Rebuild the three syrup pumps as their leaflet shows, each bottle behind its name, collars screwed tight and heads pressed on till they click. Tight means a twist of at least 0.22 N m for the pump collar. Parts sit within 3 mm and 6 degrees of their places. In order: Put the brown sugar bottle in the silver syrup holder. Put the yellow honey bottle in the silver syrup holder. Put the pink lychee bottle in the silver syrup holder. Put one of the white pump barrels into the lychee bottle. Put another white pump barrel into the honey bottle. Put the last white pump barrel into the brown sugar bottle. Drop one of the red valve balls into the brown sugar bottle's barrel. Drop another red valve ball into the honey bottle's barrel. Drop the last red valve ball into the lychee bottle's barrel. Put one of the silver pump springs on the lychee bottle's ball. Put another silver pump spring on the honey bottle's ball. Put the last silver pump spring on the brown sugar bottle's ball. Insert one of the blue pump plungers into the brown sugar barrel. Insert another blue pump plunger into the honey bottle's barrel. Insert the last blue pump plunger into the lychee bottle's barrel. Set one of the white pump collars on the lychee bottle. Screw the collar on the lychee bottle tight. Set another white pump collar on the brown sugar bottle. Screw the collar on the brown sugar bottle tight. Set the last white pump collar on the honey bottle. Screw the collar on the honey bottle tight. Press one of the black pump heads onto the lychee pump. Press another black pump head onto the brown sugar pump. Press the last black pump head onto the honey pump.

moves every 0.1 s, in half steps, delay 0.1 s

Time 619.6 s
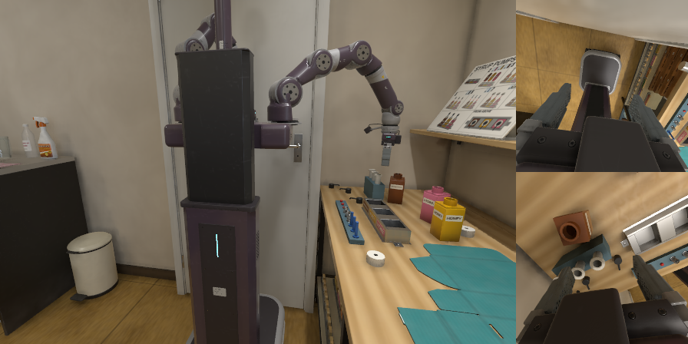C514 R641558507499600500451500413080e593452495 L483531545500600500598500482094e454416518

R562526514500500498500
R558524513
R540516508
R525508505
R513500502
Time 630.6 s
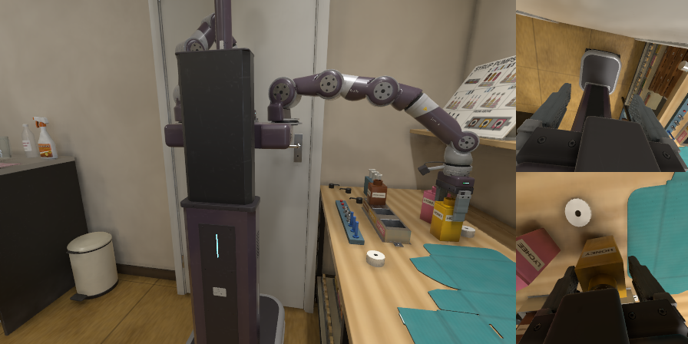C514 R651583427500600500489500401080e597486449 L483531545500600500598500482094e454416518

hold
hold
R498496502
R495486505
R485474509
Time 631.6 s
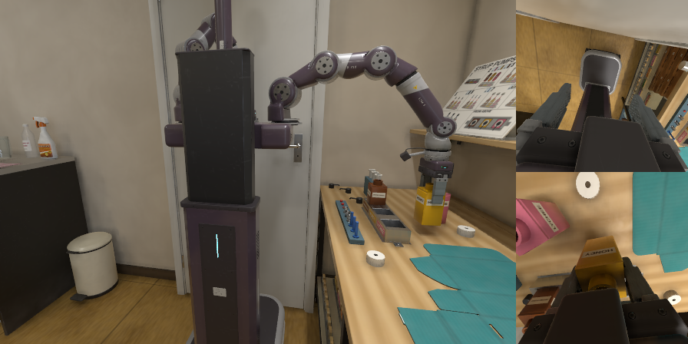C514 R636570438502600499486499401062e593460454 L483531545500600500598500482094e454416518

R417464565501506504500
R417482563503504504500
R422498558502504502500
R441506542
R460508526
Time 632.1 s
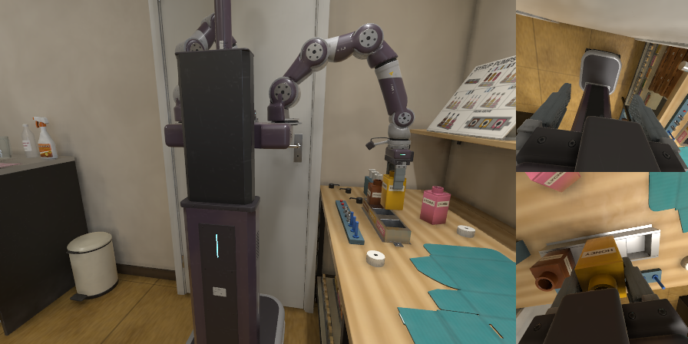C514 R616566454501600500482500402062e586446462 L483531545500600500598500482094e454416518

R480504512
hold
hold
R498498500
R498500500
R500510500500502500500
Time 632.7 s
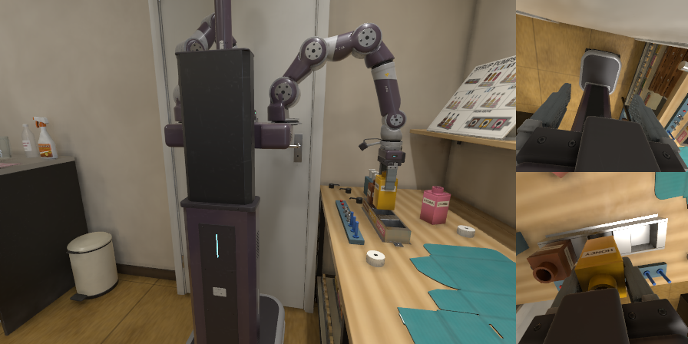C514 R614567455500600500482500402062e586446462 L483531545500600500598500482094e454416518

R502520500
R502522500
R500518498
R498514498
R498510498
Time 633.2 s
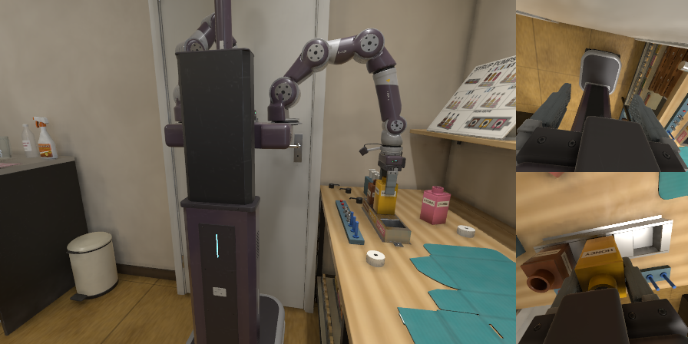C514 R614573455500600500481500402062e588451462 L484531545500600500598500482094e454416518

R498504500
R498500500
hold
hold
R498510500
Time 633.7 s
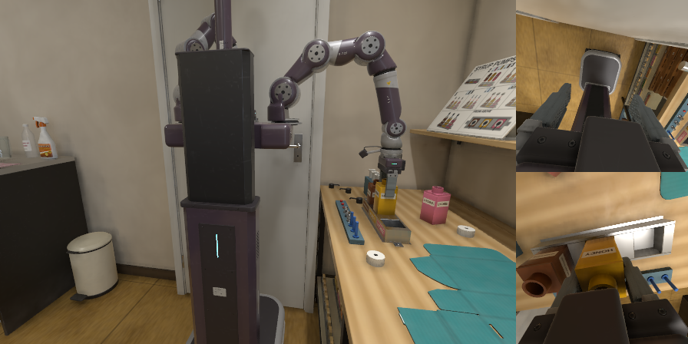C514 R614574455500600500481500402062e589452462 L483531545500600500598500482094e454416518

R498524500
R498528500
R498524500
R498516500
R498510500
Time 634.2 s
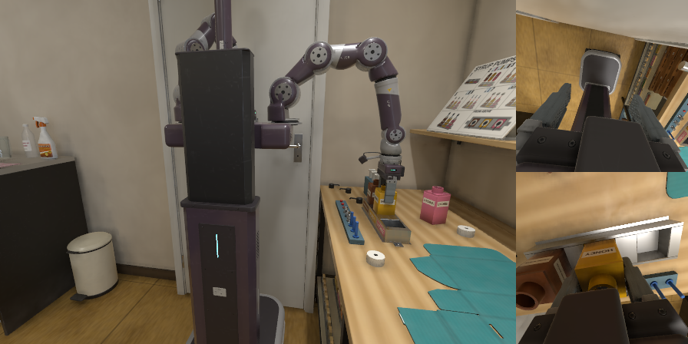C514 R614581455500600500481500402062e591458461 L484531545500600500598500482094e454416518

R498504500
R498500500500500500518
hold
hold
hold
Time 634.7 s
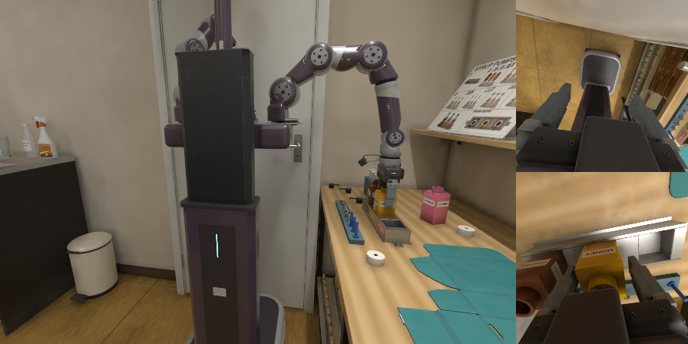C514 R614582455500600500481500402080e591459461 L483531545500600500598500482094e454416518

R498494500
R498478502
R498460502
R500454500
R504458497500498500500
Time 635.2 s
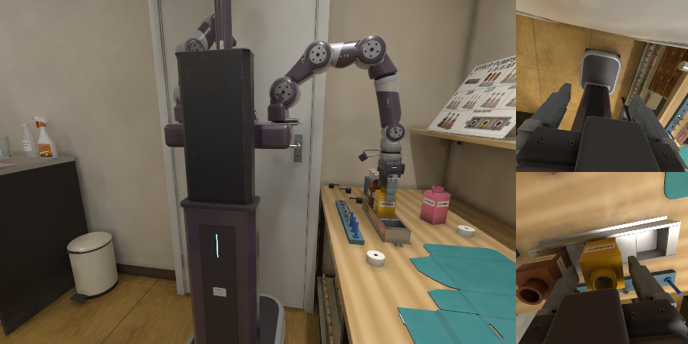C514 R615575455500600500481500402080e589453462 L483531545500600500598500482094e454416518

R523468493499494496500
R547476493498490492500
R574478491498484488500
R593476494499478484500
R602478498500474482500
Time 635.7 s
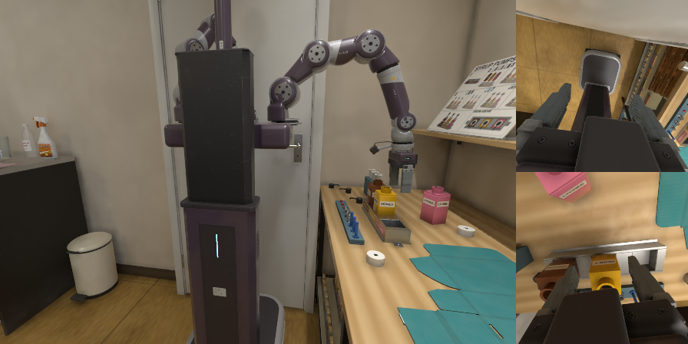C514 R631568453509600499494500400080e590451462 L483531545500600500598500482094e454416518

R603482504500474480500
R600484513500476480500
R590486521500480482500
R566488515502486487500
R540490506500492492500
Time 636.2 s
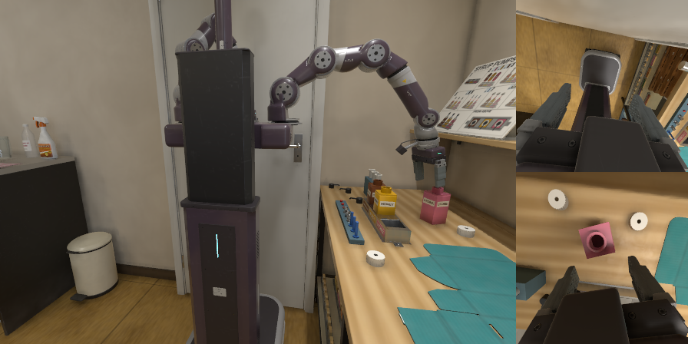C514 R656564457523597503514500401080e595458464 L484531545500600500598500482094e454416518

R519494502
hold
hold
hold
R502518502502498500500
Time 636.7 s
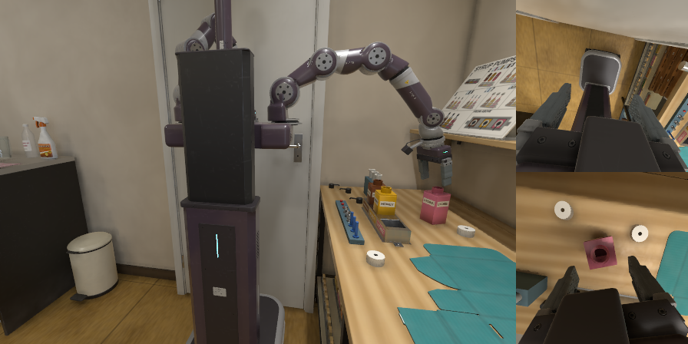C514 R659563457526597504516500401080e595459464 L483531545500600500598500482094e454416518

R509542502502496500500
R513556504500496500500
R513558504
R511552504500500498500
R509542502
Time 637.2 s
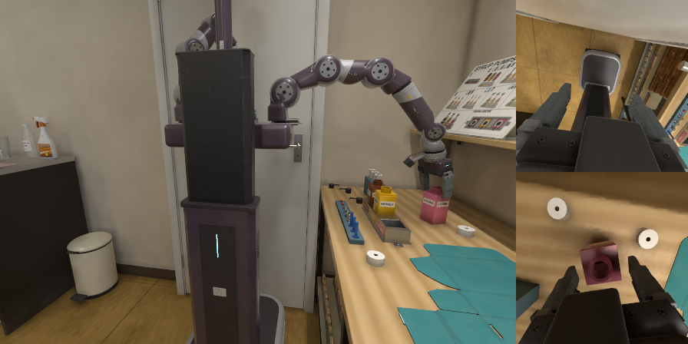C514 R662578458525597505518500402080e599473464 L484531545500600500598500482094e454416518

R506528501
R502518502
R500508502
hold
hold
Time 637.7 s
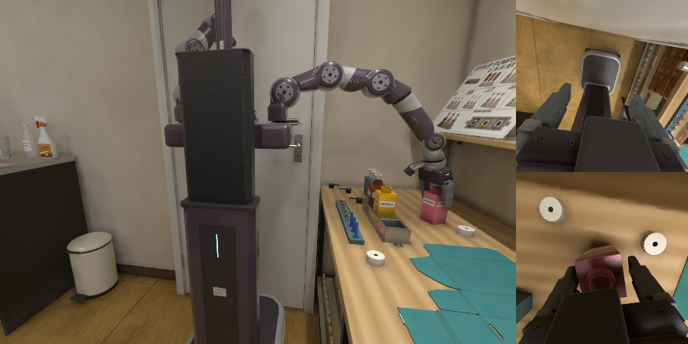C514 R664583458525597505518500402080e600478464 L483531545500600500598500482094e454416518

R498498500500500500460
hold
hold
hold
R498496500
R495486497500498500500
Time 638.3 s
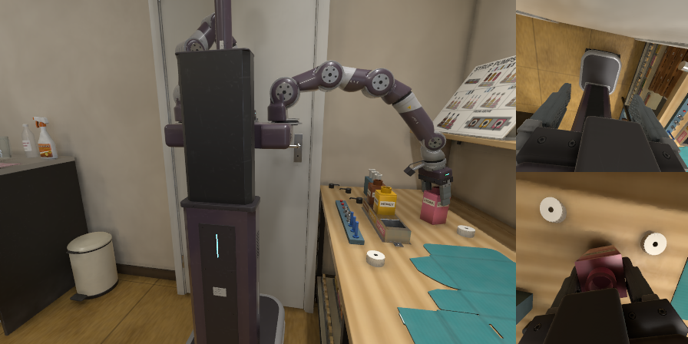C514 R664583458525597505518500402062e600478464 L483531545500600500598500482094e454416518

R490474492500494500500
R478464482500486500500
R468458472500478500500
R460458463500472500500
R456462462500468500500
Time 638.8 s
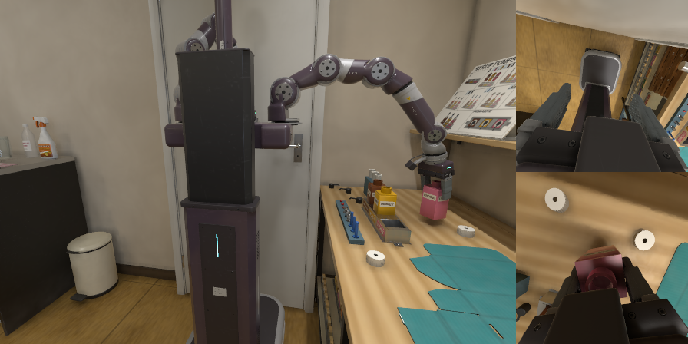C514 R657574452525596509534500406062e596468459 L483531545500600500598500482094e454416518

R456468464500466500500e483464467 Le502502500
R458472465500466502500
R457474468500466502500
R455476470500466500500
R453480471500466500500
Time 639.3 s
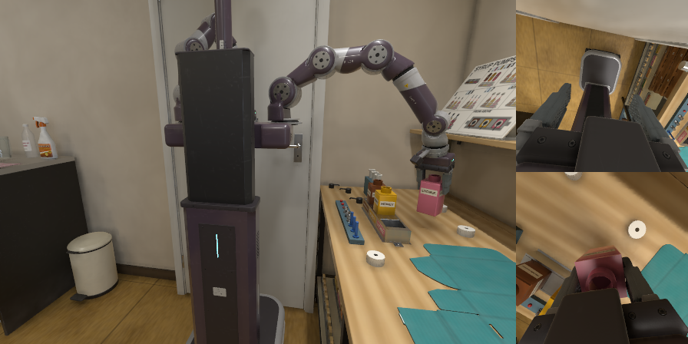C514 R646566443521596516562500422062e590459451 L483531545500600500598500482094e454416518

R453482471500466502500
R452486473500466502500
R450490473498466500500
R444494476498466500500
R441498481500466500500
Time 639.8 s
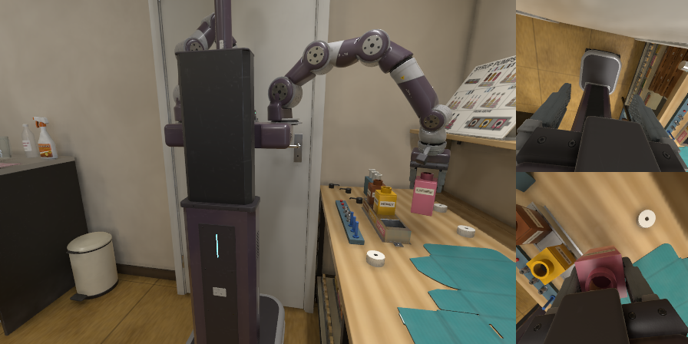C514 R632564435514597522584500446062e584455444 L483531545500600500598500482094e454416518

R440500483500466500500
R438504486500466502500
R433508491500468502500
R432510497500470500500
R445508501498478500500
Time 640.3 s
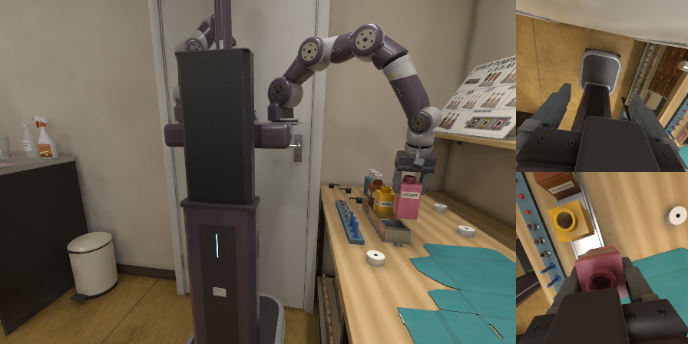C514 R615566432507596526597499475062e578453439 L483531545500600500598500482094e454416518

R462506502498486502500
R480502500
R492500502500498500500
hold
hold
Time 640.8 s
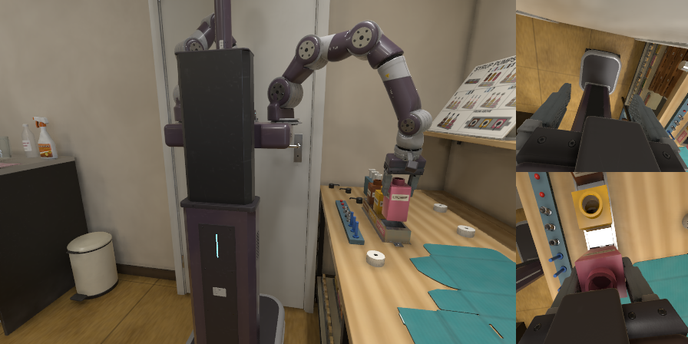C514 R610567432505597525598500482062e577452439 L483531545500600500598500482094e454416518

R498510500
R498522500
R498524500
R498520500
R498516500
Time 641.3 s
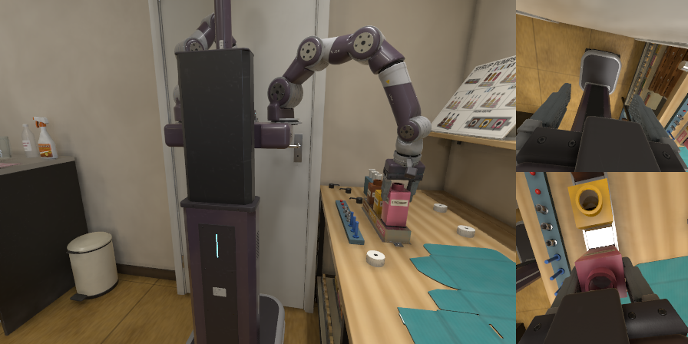C514 R610572431505597526598500482062e578457438 L483531545500600500598500482094e454416518

R498512500
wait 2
R498498500
hold
R498500502
R498510502
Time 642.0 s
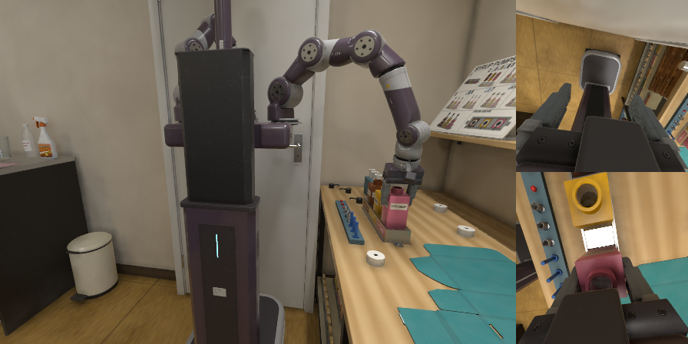C514 R610574431505597525598500482062e579458437 L483531545500600500598500482094e454416518

R498522500
R498528500
R498526502
R498520502
R498512500
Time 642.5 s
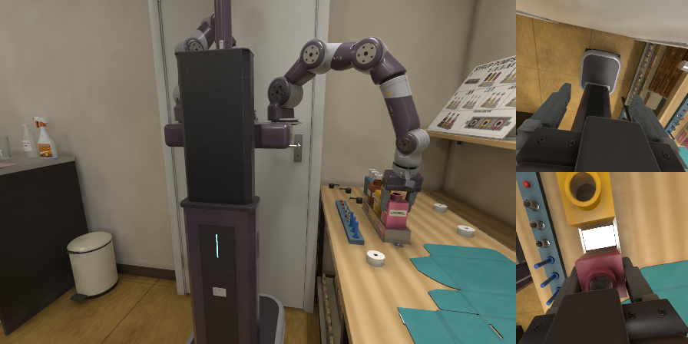C514 R610581431505597526598500482062e580464436 L483531545500600500598500482094e454416518

hold
R498502502500502500518
hold
R498502500500500500500
R498498500
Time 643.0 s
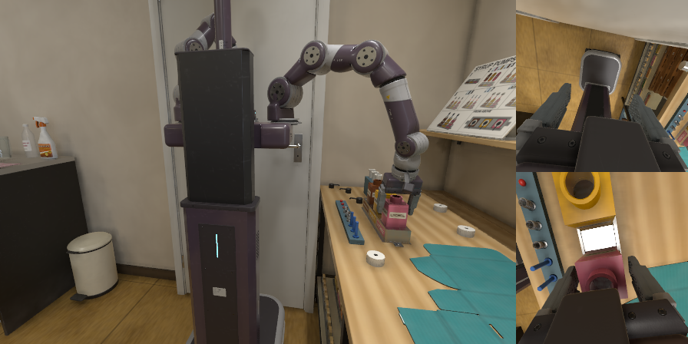C514 R610582431505597526598500481080e580465436 L483531545500600500598500482094e454416518

R498494502
R496476503
R496458503
R498454502
R502458508
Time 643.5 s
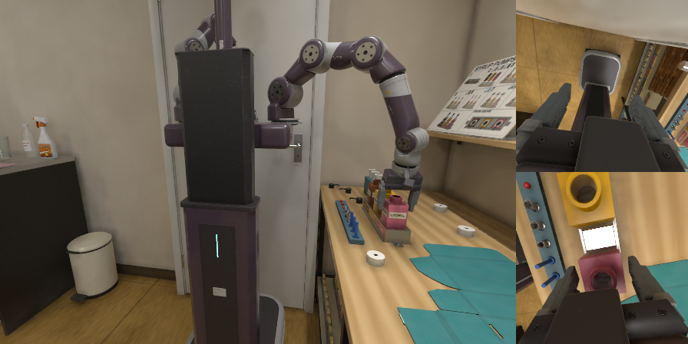C514 R610576432505597525598500481080e579459437 L483531545500600500598500482094e454416518

R503468524498502500500
R507476544498504500500
R512476569496508501500
R515474585495514503464
R518474592493516504500
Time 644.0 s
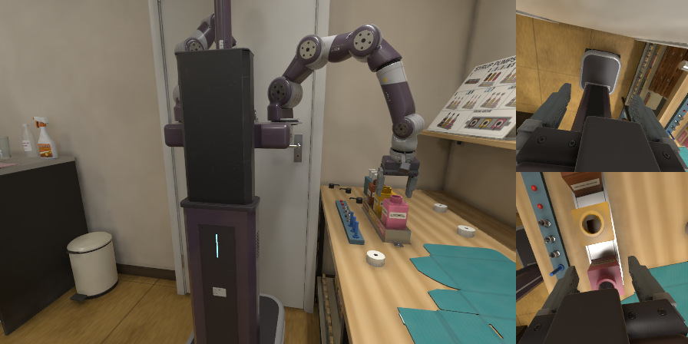C514 R612568443506597522597500476080e580450449 L483531545500600500598500482094e454416518

R521476594492518502500
R525478593493520504500
R529482592493520504500
R533490593493520504500
R533496593493520504500
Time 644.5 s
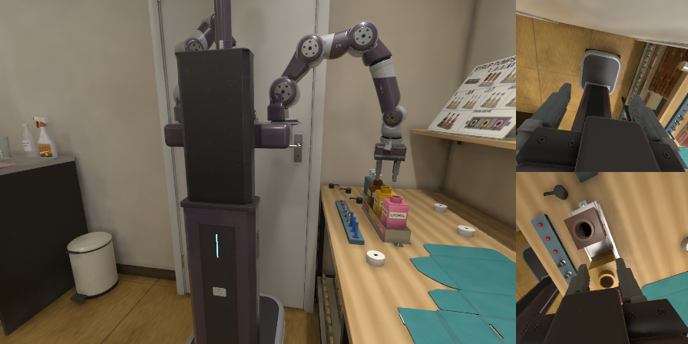C514 R619563469506599512591499459044e585444469 L483531545500600500598500482094e454416518

R537502593493520505500
R538506590493520505500
R536506591493520504500
R534502591493518504500
R530496590495516505500
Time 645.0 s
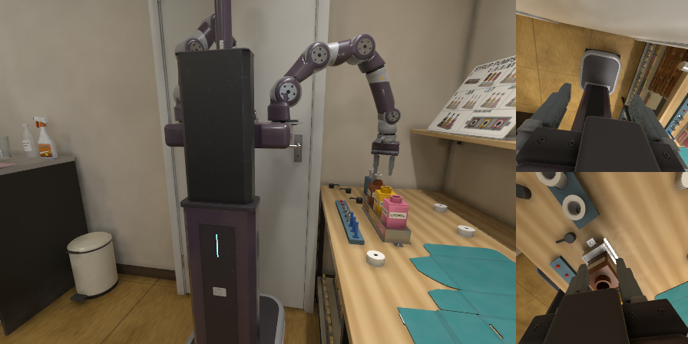C514 R629564494502600503581500442044e591449489 L484531545500600500598500482094e454416518

R525492583496512503500
R516490562498508500500
R510490539500506500500
R505494517
hold
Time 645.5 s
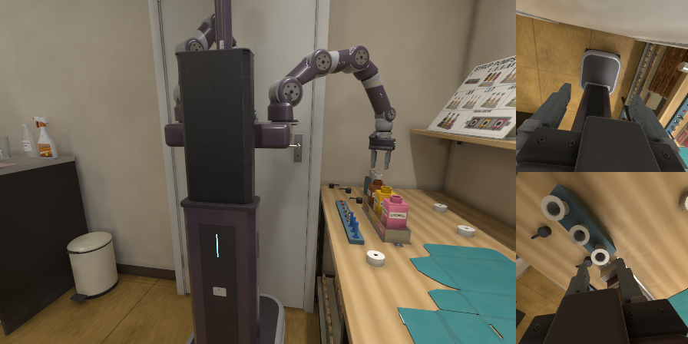C514 R635563512500600499576499435044e591452499 L483531546500600500598500482094e454416518

hold
hold
hold
hold
R497496496
hold
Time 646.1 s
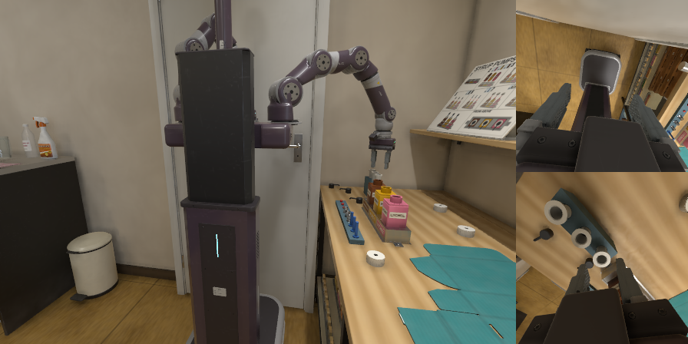C514 R635563512500600500576500435044e591452499 L483531546500600500598500482094e454416518

hold
hold
R496514499
R494528501
R496532503
R498530500
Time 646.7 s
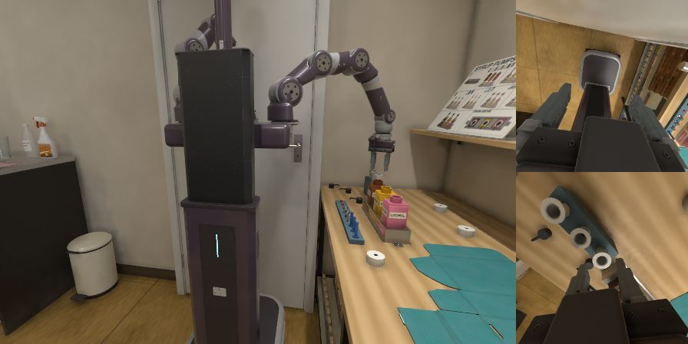C514 R635567512500600500576500435044e593456499 L483531546500600500598500482094e454416518

R498522498
R498512498
R498504498
hold
hold
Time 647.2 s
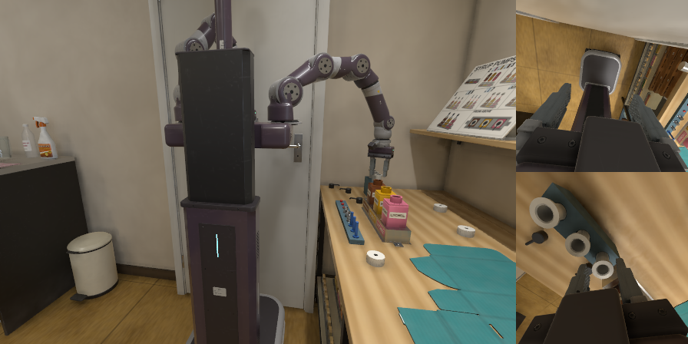C514 R635572512500600500576500435044e593459500 L483531546500600500598500482094e454416518

R498498500500500500476
hold
hold
hold
R498494498
R497476496
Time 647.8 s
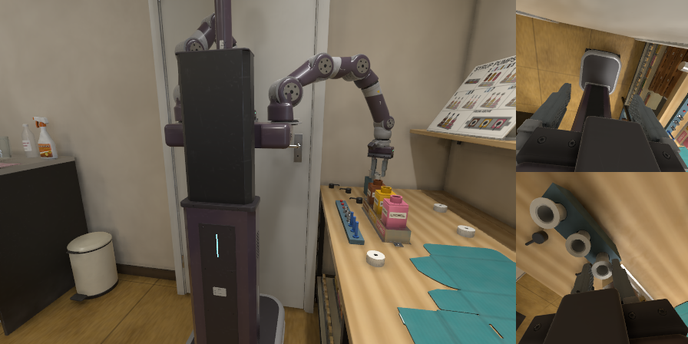C514 R635572512500600500576500435031e593459500 L483531546500600500598500482094e454416518

R497452496
R498426498
R496412499
R498420498
R497440496
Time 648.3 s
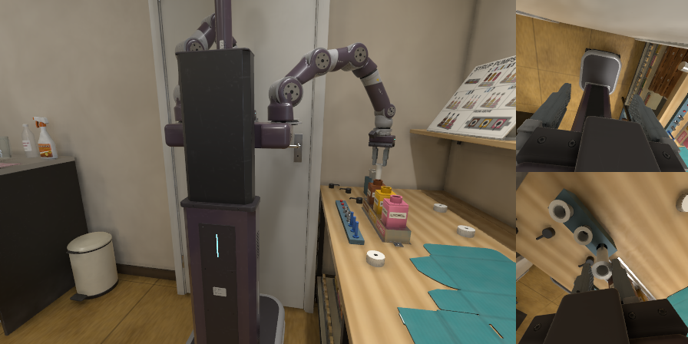C514 R635555512501600500576499435031e588445498 L483531546500600500598500482094e454416518

R496458482
R495466462
R491466436
R488464417
R481462406
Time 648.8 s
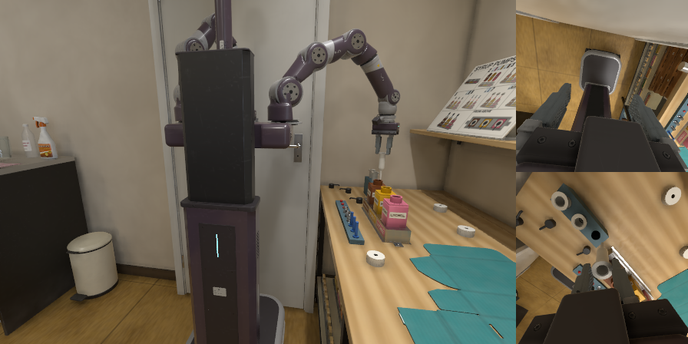C514 R634544501501600500576500435031e584437489 L484531546500600500598500482094e454416518

R477462405
R475464405
R473466403
R468470402
R464476401
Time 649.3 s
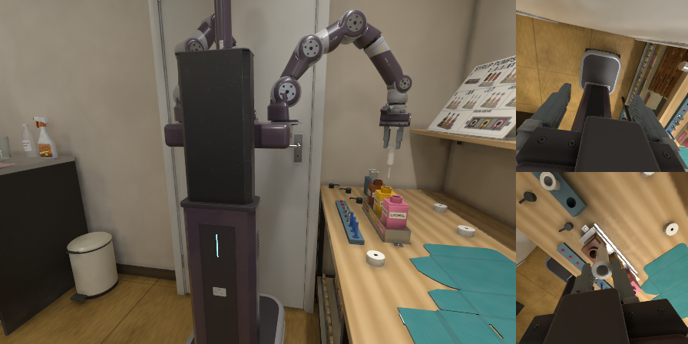C514 R627535475501600501576500435031e576428475 L483531545500600500598500482094e454416518

R462482402
R460488404
R459498404
R459506404
R459510406
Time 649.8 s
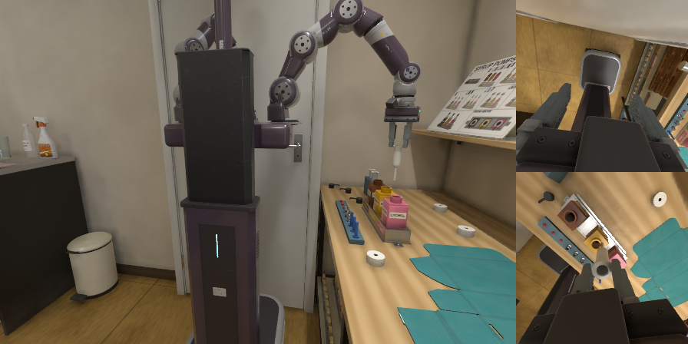C514 R617532448501600501576500435031e570425462 L483531545500600500598500482094e454416518

R460510414
R471508436
R482504461
R490502482
hold
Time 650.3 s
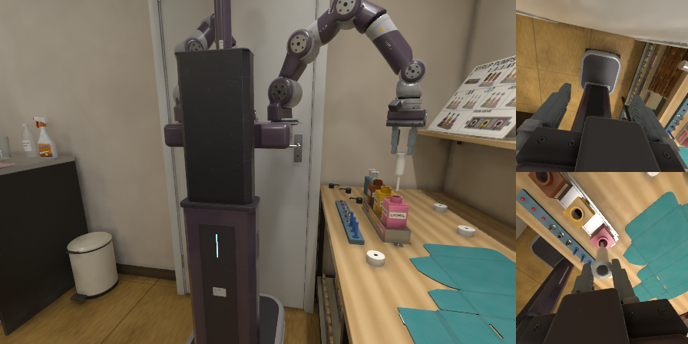C514 R610534431500600500576500435031e568426454 L483531545500600500598500482094e454416518

hold
R498498500
R498502500
R498518502
R498534502
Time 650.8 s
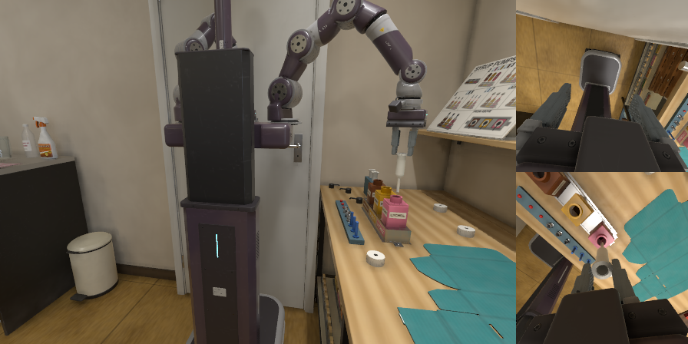C514 R610535430500600500576500435031e569427453 L483531545500600500598500482094e454416518

R500548502
R500556500
R498548500
R498536500
R498526502
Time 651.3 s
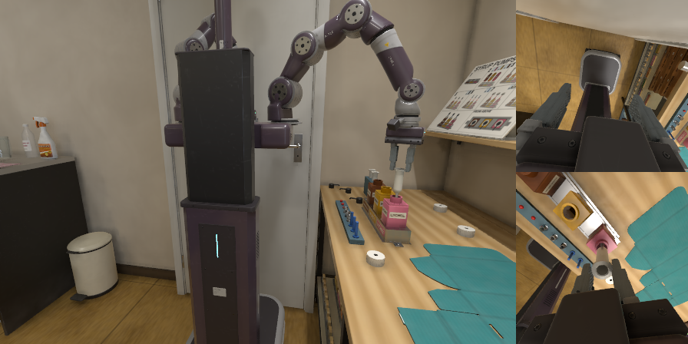C514 R610549431500600500576500435031e574435450 L484531545500600500598500482094e454416518

R496520503
R496518501
R498514500
R498506500
hold
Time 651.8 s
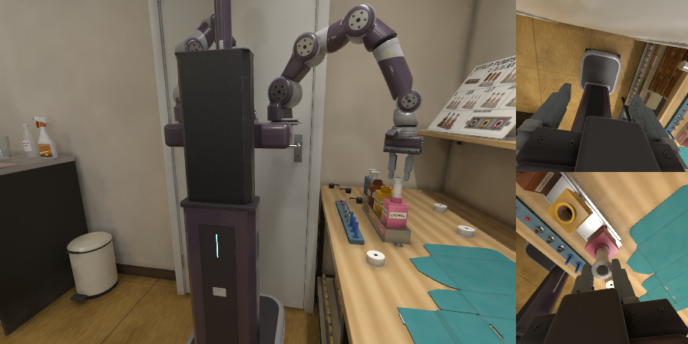C514 R610554431500600500576500435031e576438449 L483531545500600500598500482094e454416518

hold
hold
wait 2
R498500502
hold
R498498502
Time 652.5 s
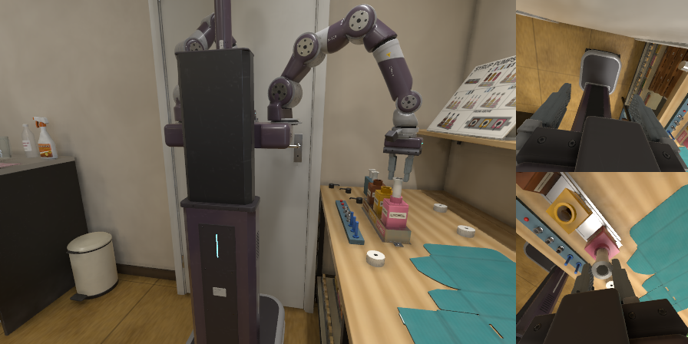C514 R610555431500600500576500435031e576439449 L483531545500600500598500482094e454416518

hold
hold
R498520500
R498542500
R500550500e526534485 Le500502500
R500546502
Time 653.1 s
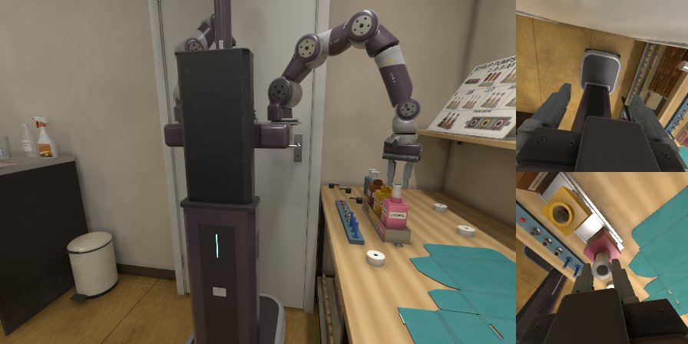C514 R610562431500600500576500435031e580444447 L483531545500600500598500482094e454416518

R500534502
R498522500
R496510501
R496502503500500500514
R498500502500500500513
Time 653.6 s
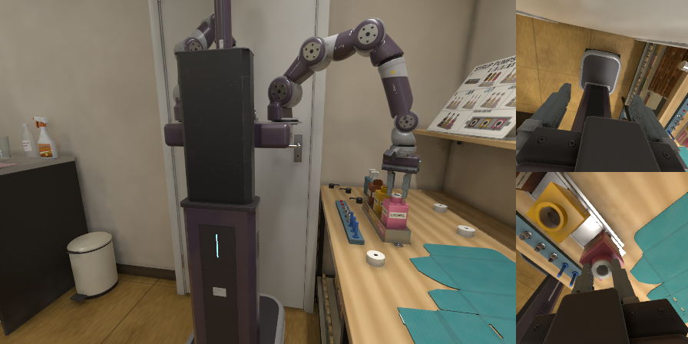C514 R610568431500600500576500435045e582448446 L483531545500600500598500482094e454416518

hold
hold
R496496501
R496486503
R499478506
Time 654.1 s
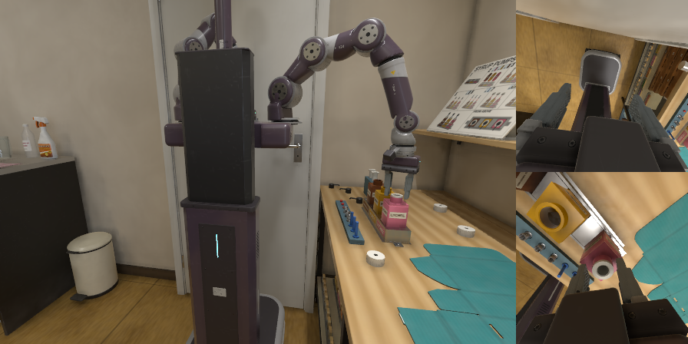C514 R610567431500600500576500435044e582447446 L483531545500600500598500482094e454416518

R509476527
R522474549
R529474572
R534476587
R532478591
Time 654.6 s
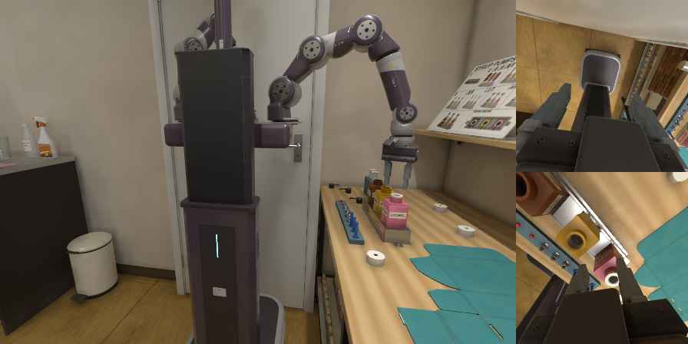C514 R616561446500600499576499435044e584442458 L483531545500600500598500482094e454416518

R529482592
R528490590
R528496590
R527502595
R525506597
